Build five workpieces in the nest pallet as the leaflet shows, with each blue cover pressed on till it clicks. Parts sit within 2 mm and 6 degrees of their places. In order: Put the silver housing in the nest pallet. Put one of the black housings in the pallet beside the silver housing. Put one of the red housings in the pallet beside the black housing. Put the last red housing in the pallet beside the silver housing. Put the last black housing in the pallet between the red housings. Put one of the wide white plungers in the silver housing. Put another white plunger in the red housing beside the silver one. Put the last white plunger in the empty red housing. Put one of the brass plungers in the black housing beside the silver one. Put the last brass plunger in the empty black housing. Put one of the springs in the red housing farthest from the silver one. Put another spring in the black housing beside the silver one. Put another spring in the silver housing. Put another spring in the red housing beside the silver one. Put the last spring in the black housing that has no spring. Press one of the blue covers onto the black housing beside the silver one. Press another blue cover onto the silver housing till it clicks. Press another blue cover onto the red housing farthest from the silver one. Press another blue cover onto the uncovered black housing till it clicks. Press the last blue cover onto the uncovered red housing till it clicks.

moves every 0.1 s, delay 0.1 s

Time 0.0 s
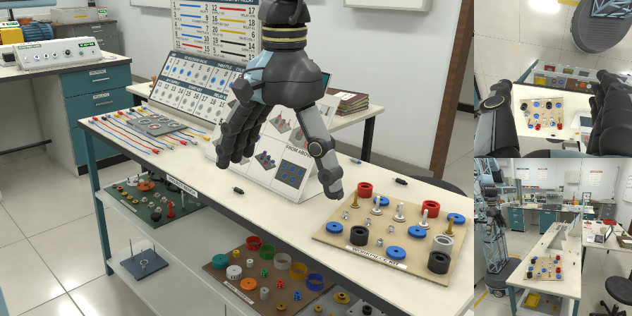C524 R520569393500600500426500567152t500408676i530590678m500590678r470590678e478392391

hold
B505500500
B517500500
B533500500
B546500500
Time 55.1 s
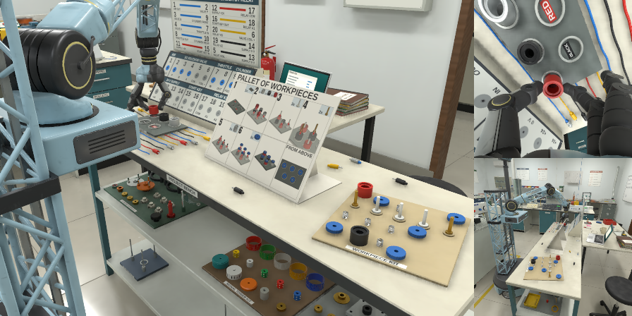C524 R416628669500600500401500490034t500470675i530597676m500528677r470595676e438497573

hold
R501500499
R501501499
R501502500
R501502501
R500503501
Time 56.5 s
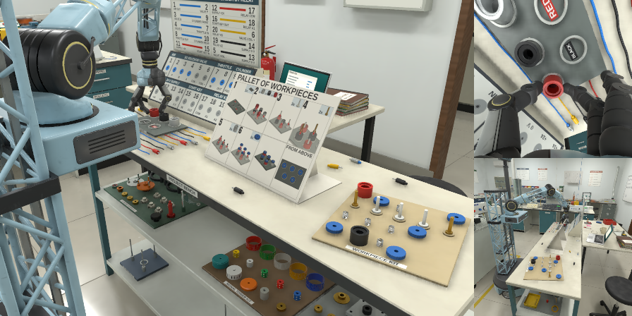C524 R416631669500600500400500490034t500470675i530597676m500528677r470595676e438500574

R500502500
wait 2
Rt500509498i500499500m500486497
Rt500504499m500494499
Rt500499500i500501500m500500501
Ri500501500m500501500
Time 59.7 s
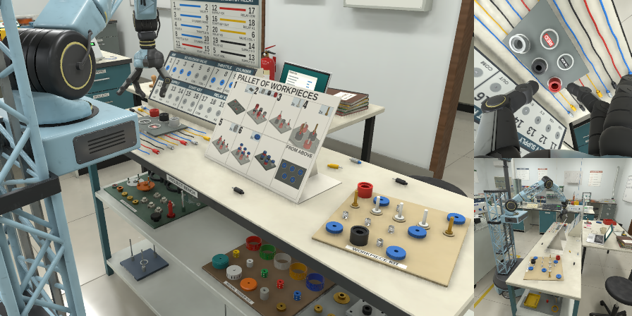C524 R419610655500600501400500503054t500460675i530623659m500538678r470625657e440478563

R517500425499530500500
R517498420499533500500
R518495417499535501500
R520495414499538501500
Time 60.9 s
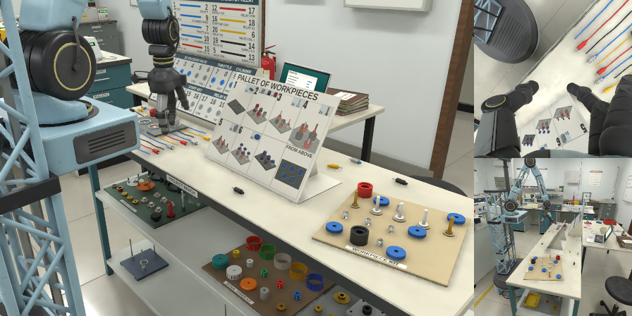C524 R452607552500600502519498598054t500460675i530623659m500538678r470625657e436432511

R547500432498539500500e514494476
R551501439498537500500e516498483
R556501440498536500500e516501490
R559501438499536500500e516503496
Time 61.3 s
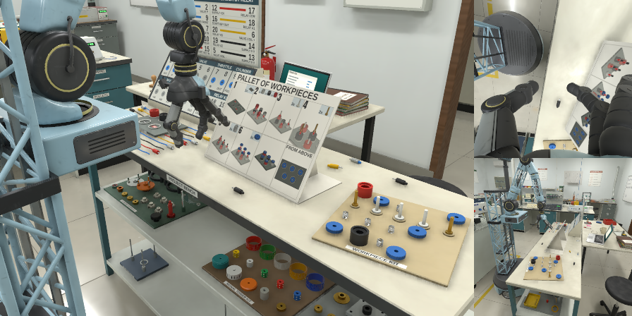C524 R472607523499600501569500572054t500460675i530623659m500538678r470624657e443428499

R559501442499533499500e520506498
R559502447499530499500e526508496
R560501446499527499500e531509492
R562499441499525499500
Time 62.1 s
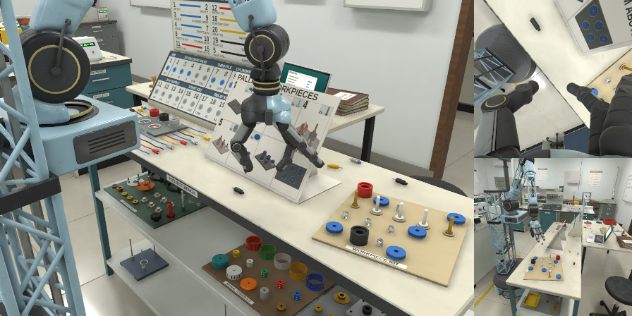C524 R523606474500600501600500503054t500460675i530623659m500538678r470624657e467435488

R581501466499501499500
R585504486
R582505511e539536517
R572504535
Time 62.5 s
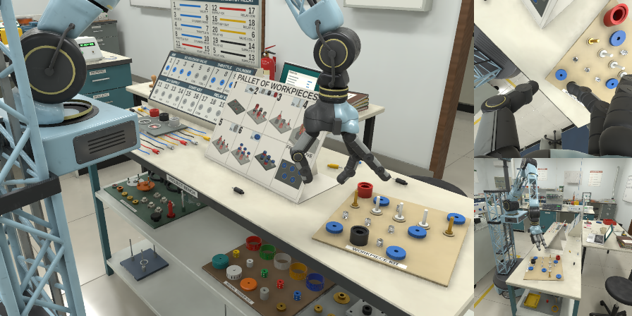C524 R557607462499600501600501501054t500460675i530623659m500538678r470624657e486447485

R560503550
R550501553
R543504551
R536509548
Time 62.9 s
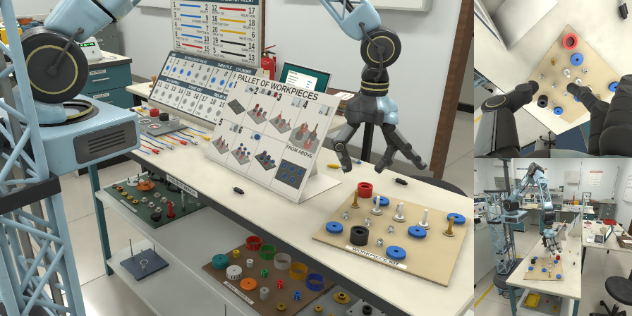C524 R582608480499600500600501501054t500460675i530623659m500538678r470624657e497460496

R526517542
R515524533
R504527523
R497525515e505514511
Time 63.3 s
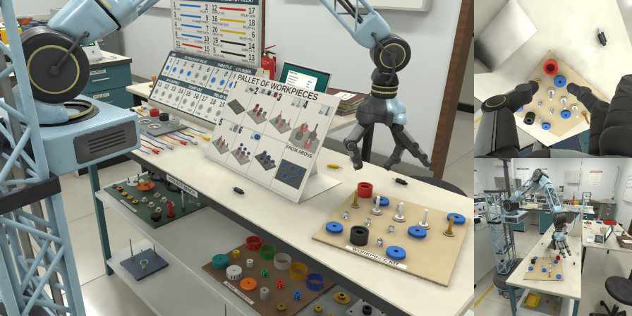C524 R591616496499600500600501501054t500460675i530623659m500538678r470624657e503471504

R495520508
R495513504
R496508502
hold
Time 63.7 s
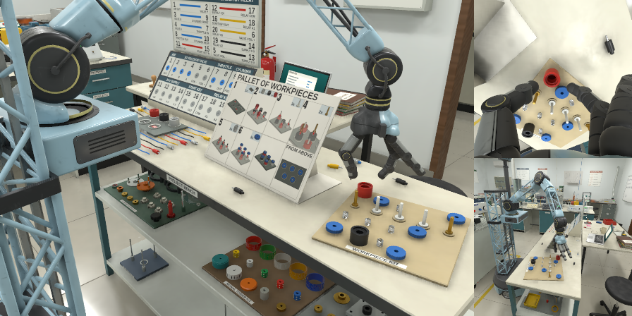C524 R590623499500600500600500501054t500460675i530623659m500538678r470624657e505476508

hold
hold
hold
R500502500
R500505500
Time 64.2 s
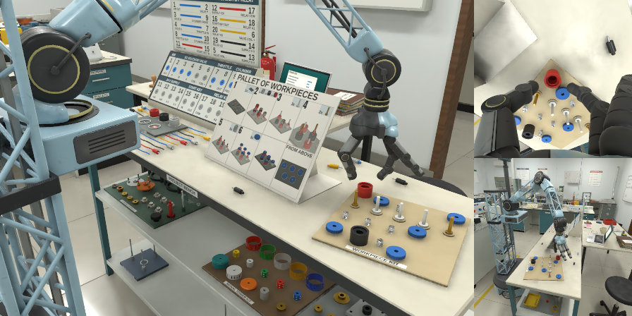C524 R589624499500600500600500502054t500460675i530623659m500538678r470624657e505476508

R500510500
R499514501
R498516500
R498516500
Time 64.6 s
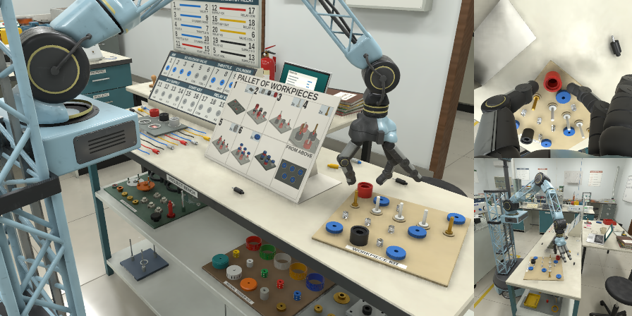C524 R589628499500600500600500502054t500460675i530623659m500538678r470624657e506478508

R499512499
R500507499
hold
hold
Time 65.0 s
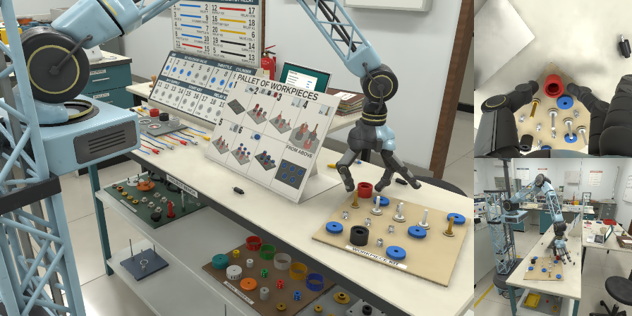C524 R589633499500600500600500502054t500460675i530623659m500538678r470624657e508481508

Rt500501501i500502498m500498500
Rt500504501m500494500
Rt500508501m500491500
Rt500511500m500494500
Rt500506500m500495500
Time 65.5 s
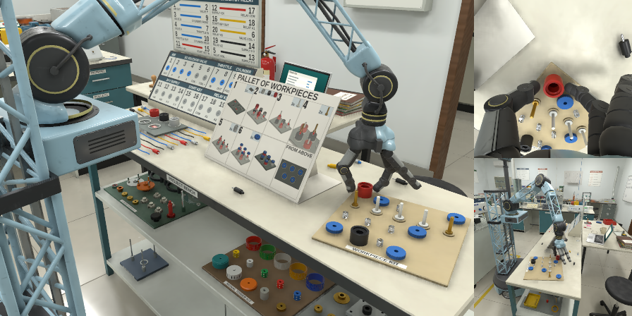C524 R589633499500600500600500502046t500463676i530622660m500533678r470624657e508481508

Rt500506500m500495500
Rt500503499i500502498m500494499
Rt500507497i500499501m500488496r500497503
Rt500511496i500495504m500482494r500492506
Ri500492506m500482494r500491508
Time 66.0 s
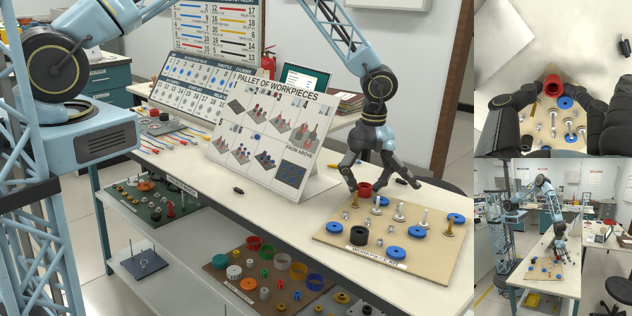C524 R589633499500600500600500502035t500469676i530621660m500529678r470624658e508481508

Rt500512497i500491507r500492506
Ri500492506r500492506
Ri500492505r500492506
Ri500495503m500482495r500492505
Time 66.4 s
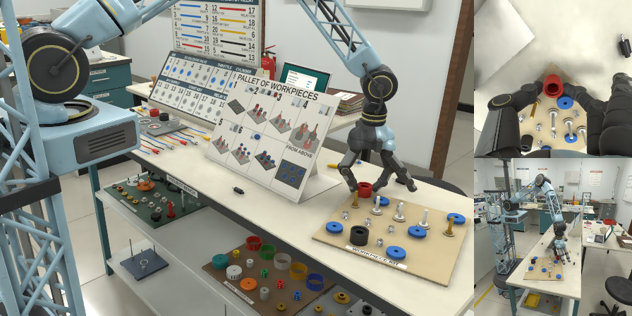C524 R589633499500600500600500502034t500470675i530612667m500528678r470614666e508481508

Ri500497502r500492505
Ri500494503r500495503
R500497500i500494503m500482494r500494503
R501494500t500511497i500496502
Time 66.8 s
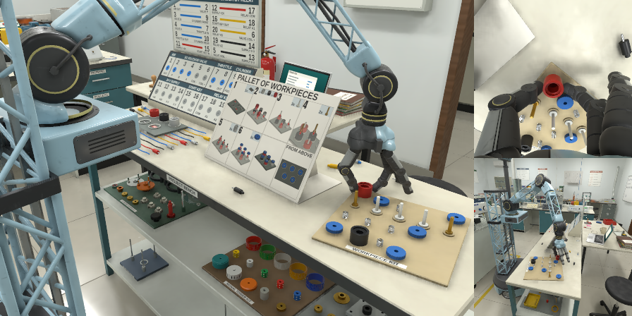C524 R589633499500600500600500502034t500471676i530606671m500528678r470605672e508481508

R502487499i500496502
R502480497i500495502r500496502
R501471496i500496502r500496502
R500467494i500496502r500496502
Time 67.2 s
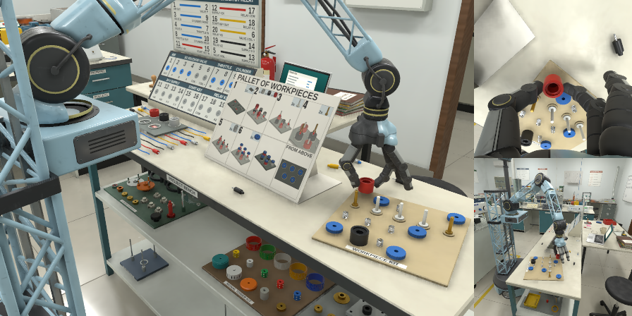C524 R590628498500600500600500502034t500470676i530600674m500528678r470600674e507478507

R498464487
R494465476
R486472460
R478481446e490476475
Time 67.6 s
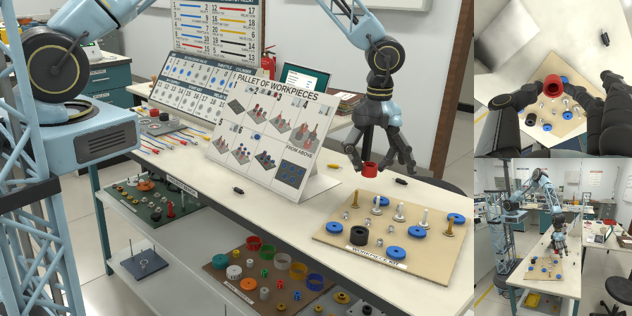C524 R589614493500600500600499502034t500470676i530596676m500528678r470596676e501469503

R473490436i500499500r500498500e493478470
R470494431e494479466
R458496433
R443497444
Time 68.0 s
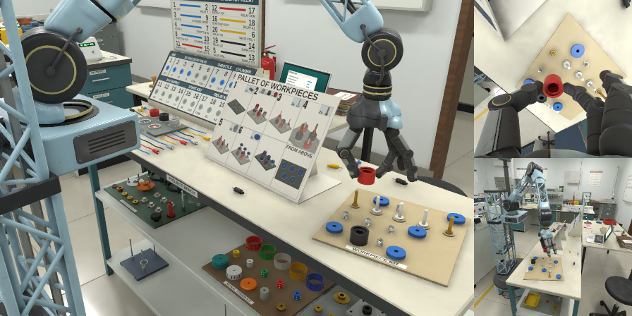C524 R578608468501600501600499502034t500470676i530595676m500528678r470594676e498458490

R430497475
R424498507499499501500
R424500535499494501500
R426502549499487501500
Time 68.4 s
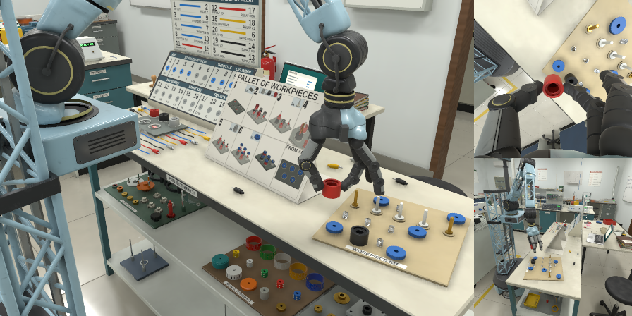C524 R551607455501600501600499502033t500470676i530595676m500528678r470594676e486445481

R433502558499478501500
R439500564500470501500e463483519
R441500565500464501500e465485517
R440500563500460501500e467487515
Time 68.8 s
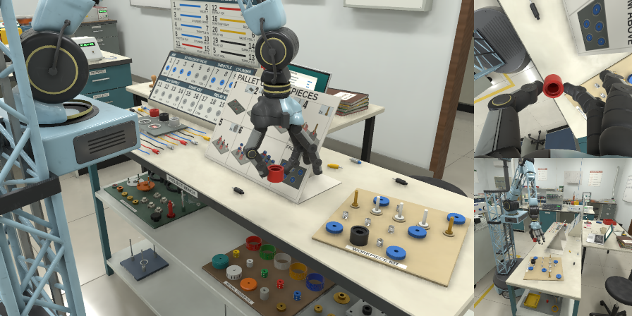C524 R523608478501600500595499531033t500471676i530595676m500528678r470594676e470436487

R439500563500456501500
R438499564500453501500
R438498563500451501500
R439497562500449501500
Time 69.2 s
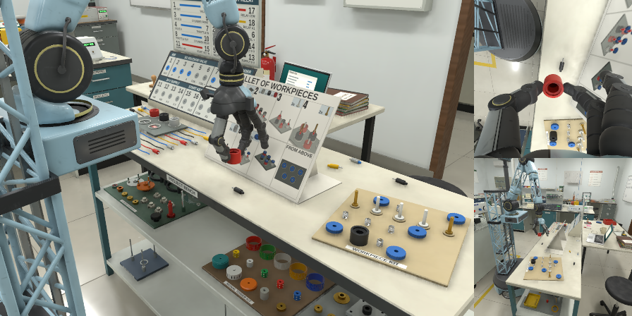C524 R498608504501600500559500581033t500471676i530595676m500528678r470594676e455431494

R441497563501447501500
R441498565501446501500
R441498566501446501500
R442498566500445501500
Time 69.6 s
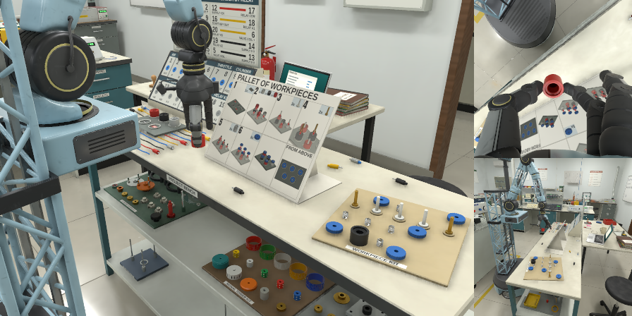C524 R475607527501600500497500600033t500471676i530595676m500528678r470594676e443429502

R446498566500445501500
R450498567501446501500e490509524
R453498571501448502500
R455500576500449501500
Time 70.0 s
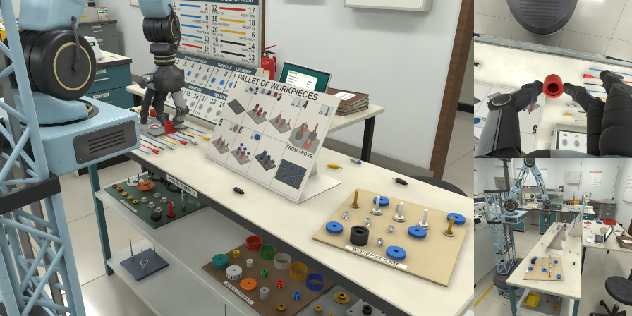C524 R450606557501600500420501560033t500471676i530595676m500528678r470594676e435431511

R461503581501451501500
R466505584501453501500
R473505583501457501500
R479505580501460501500e513535541
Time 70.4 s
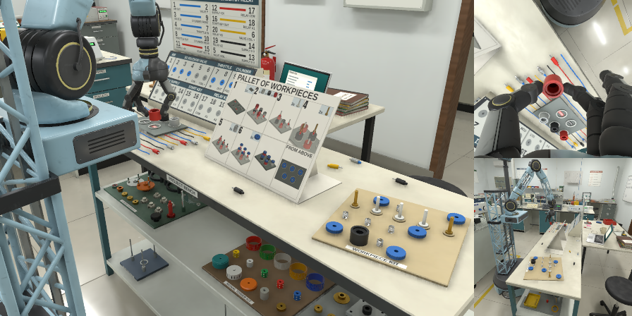C524 R433607590500600499400500491033t500471676i530595676m500528678r470594676e437441527

R484504573501464501500
R488505565501469500500
R491512555502478500500
R492522544502487500500
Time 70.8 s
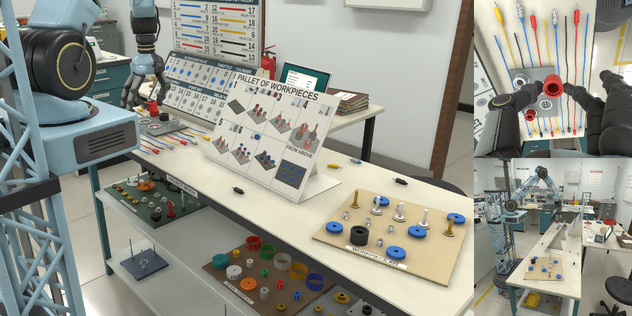C524 R425608618500600498416499446033t500471676i530595676m500528678r470594676e442456544

R494530530502494500500
R497533517
R499530507
R501524502501501500500
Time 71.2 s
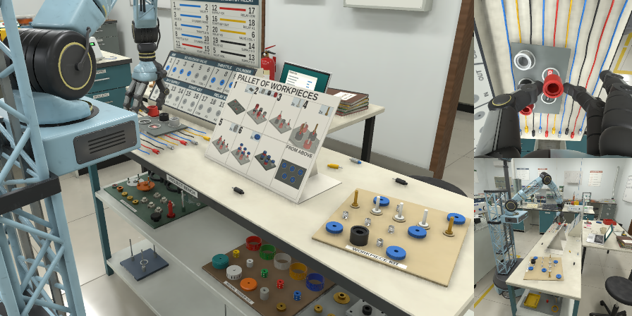C524 R422620635500600499428500431033t500471676i530595676m500528678r470594676e443469555

R501516500
R500509499
R500503499
hold
